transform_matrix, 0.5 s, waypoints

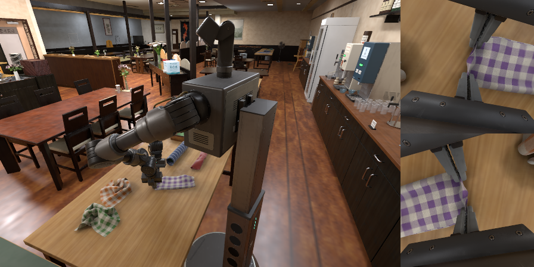R 453 59 17, -16 24 -96, 82 58 1, 3. L 407 126 17, 17 -25 -95, -82 -57 0, 4. Base. Camera -329 749 841, 49 -75 -45, -83 -55 0
right matrix: -0.552 0.817 -0.164 0.453 0.780 0.576 0.243 0.059 0.293 0.007 -0.956 0.017; gripper: 0.003
left matrix: 0.549 -0.819 0.169 0.407 -0.781 -0.574 -0.245 0.126 0.297 0.003 -0.955 0.017; gripper: 0.004
base: 0.000 0.000 0.000

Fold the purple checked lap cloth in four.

right matrix: -0.549 0.820 -0.163 0.445 0.783 0.572 0.243 0.054 0.293 0.006 -0.956 0.067
left matrix: 0.548 -0.819 0.169 0.391 -0.784 -0.573 -0.239 0.115 0.292 -0.001 -0.956 0.067; gripper: 0.005
